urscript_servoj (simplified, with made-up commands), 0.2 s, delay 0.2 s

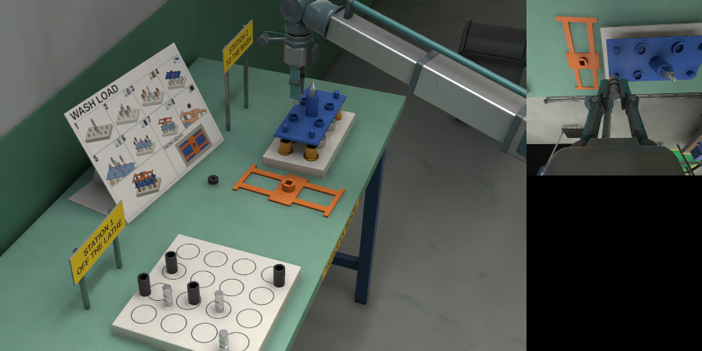R joints 23 100 211 211 0 -101 -18, 849 -337 195, 0 0 -100, -9 -100 0, 17. Torso joints 653. Base. Camera 464 1264 1138, 23 -77 -59, -96 -28 0
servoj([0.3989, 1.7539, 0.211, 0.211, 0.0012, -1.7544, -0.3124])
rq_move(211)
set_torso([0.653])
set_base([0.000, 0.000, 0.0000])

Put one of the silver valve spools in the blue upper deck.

servoj([0.5148, 1.7496, 0.243, 0.243, -0.0020, -1.7481, -0.4288])
rq_move(255)
